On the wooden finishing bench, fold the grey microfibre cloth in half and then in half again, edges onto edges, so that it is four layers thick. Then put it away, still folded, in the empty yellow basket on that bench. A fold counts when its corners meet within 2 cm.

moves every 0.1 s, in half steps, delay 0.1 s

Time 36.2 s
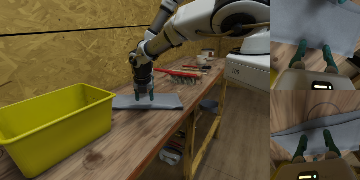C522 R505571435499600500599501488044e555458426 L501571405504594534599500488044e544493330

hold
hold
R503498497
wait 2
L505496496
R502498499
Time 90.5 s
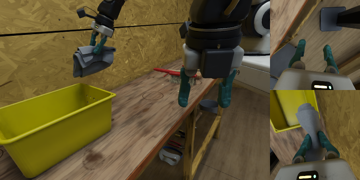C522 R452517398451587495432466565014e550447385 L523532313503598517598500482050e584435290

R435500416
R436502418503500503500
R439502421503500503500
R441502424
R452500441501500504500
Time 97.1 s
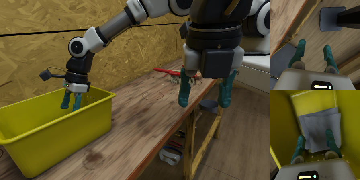C522 R438552362464591482428485568056e531477375 L523532313503598518598500482050e585435290

R517398504512500511500
R546414508502502499500
R573428512490502488500
R585440514483500480500
R583448514482498479500
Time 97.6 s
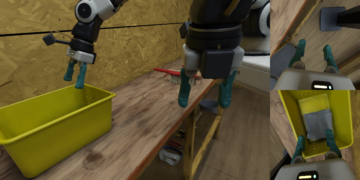C522 R450532364465592481428487569056e542456376 L523532313504598518598500482050e584435290

R567460511485500482500
R548470507490500488500
R527484504
hold
R504498499
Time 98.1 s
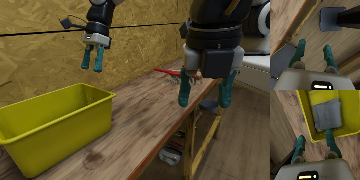C522 R461525366473593473428499569056e548449379 L523532313503598518598500482050e584435290

R503498500499500498500
R503498500
hold
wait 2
R503498503
hold
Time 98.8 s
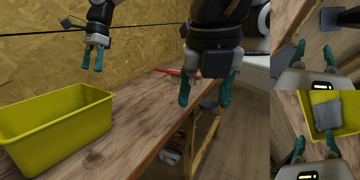C522 R461525366474593473427500569056e548450379 L523532313503598517598500482050e584435290

hold
hold
R483512496501500504460
R463526490503500510460
R442542487506498516460
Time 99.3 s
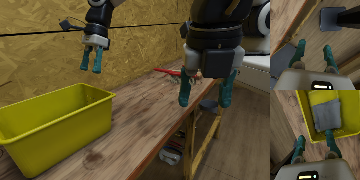C522 R457528366471592474427497569056e546452379 L523532313503598517598500482050e584435290

R429552484507498520500
R426562481505500522465
R434568480501500520500
R449578483496500511500
R464588486490500503500
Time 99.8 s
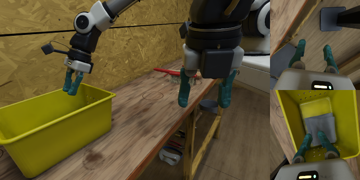C522 R440545361460588475428486568013e534469376 L523532313503598517598500482050e585435290

R471596485487500500500
R473596484487500500500
R480592486490500501500
R488586492493500501500
R496564495
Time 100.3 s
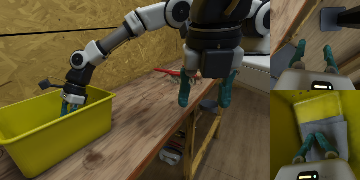C522 R433569357461586468427493568004e526494379 L523532313503598517598500482050e585435290

R502544499
R503522500
hold
hold
hold
R506498498
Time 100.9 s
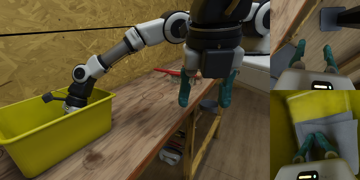C522 R433575357461586467427493568004e526500380 L523532313503598518598500482050e585435290

R506498495
R508498494
R508498494
R509498492
R508498494
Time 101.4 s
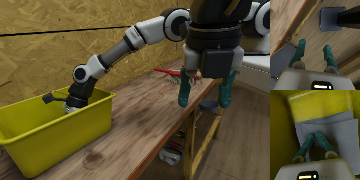C522 R434575356461586467427493568004e526498379 L523532313503598518598500482050e585435290

R506498495
R507498496
R506498498
hold
hold
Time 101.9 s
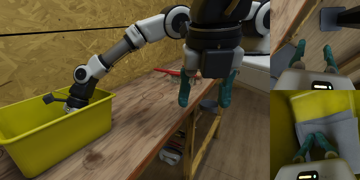C522 R435575355461586467427493568004e526497378 L523532313503598518598500482050e585435290

R504496499497500500500
R504494499496500498500
R506494498495500497500
R506498495496500495500
R508498494496500495500
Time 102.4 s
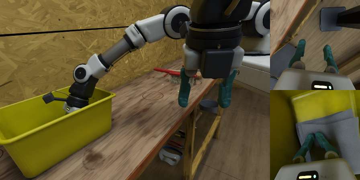C522 R435575354463586465427497569004e526497379 L523532313503598518598500482050e585435290

R508498494497500497500
R508496494496500498500
R508496494496500498500
hold
hold
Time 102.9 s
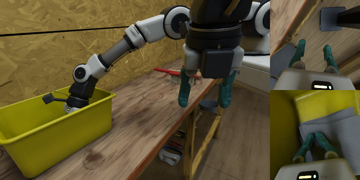C522 R436575353464585462427500569004e526497379 L523532313503598518598500482050e585435290

hold
R504498499502500499500
R506498495
R508498494499500498500
R508498494
R506498495499500498500
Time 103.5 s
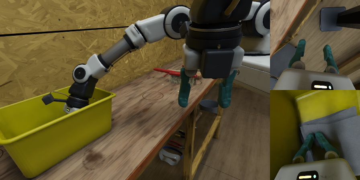C522 R437575352465586462427501569004e526497378 L523532313503598518598500482050e585435290

R506498495499500498500
R505498496
hold
hold
hold
R503500500499500498500
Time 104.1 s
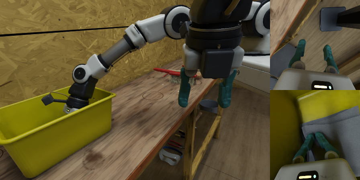C522 R437575351466586462427502569004e526497378 L523532313503598518598500482050e585435290

R503502500
R503502500497502497500
hold
R506500498496500498500
R506500495496500498500
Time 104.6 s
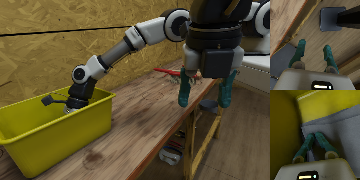C522 R437575351467586460428505569004e526499379 L523532313503598518598500482050e585435290

R508498494496500495500
R508498494496500495500
R507498496
R506498498497500497500
hold
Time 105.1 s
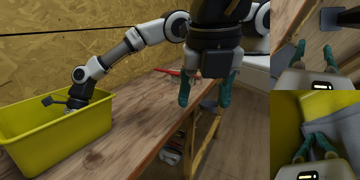C522 R438575349470586458428509569004e526500379 L523532313503598518598500482050e585435290

R504498499
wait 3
R503496500
R503494500
R504492499
R503486500
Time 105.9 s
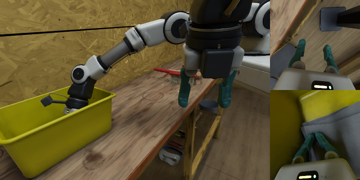C522 R438575349471586457428510569004e526500379 L523532313503598517598500482050e585435290

R501470504501500502500
R498452513504500505500
R495436525512498508500
R491428536519498510500
R491436536519500510500
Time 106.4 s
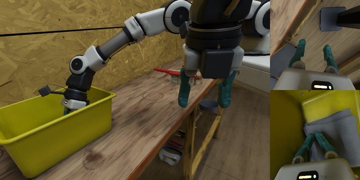C522 R437564353467587462427503569004e527488379 L523532313503598518598500482050e585435290

R495454528515500508500
R497474515510500505500
hold
hold
hold
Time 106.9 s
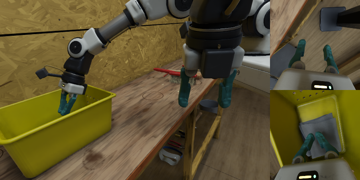C522 R435556358463588470428493569004e528483378 L523532313503598518598500482050e584435290

hold
R504476505501500502540
R504452507504500502540
R506428510507500502540
R512414514508500501540
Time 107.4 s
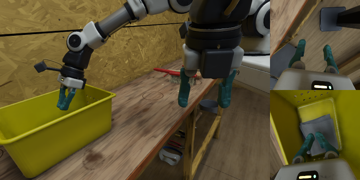C522 R436548359462588472428490568004e530477377 L523532313503598517598500482050e585435290

R529412515507500499540
R548420517506500495540
R571434516501500489529
R585444514498500486500
R587454513496500485500
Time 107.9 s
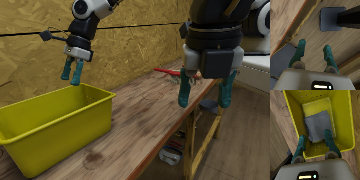C522 R449530363466591475427492568070e541457377 L523532313504598518598500482050e584435290

R581460513496500485500
R566468510497500487500
R548476507499500490500
R527488504
R511496501
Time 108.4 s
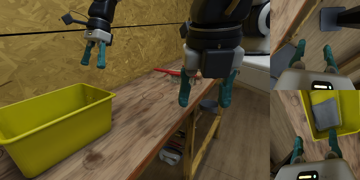C522 R463522365473593473427499569072e551447379 L523532313503598518598500482050e584435290

hold
R503498500
hold
hold
hold
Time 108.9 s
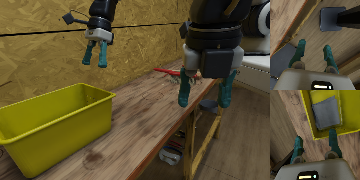C522 R463522366474593473427500569072e551447379 L523532313503598518598500482050e584435290

hold
hold
hold
hold
hold
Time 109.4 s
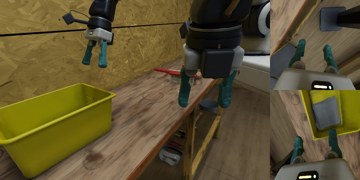C522 R463522365474593473427500569072e551447379 L523532313503598518598500482050e584435290

done
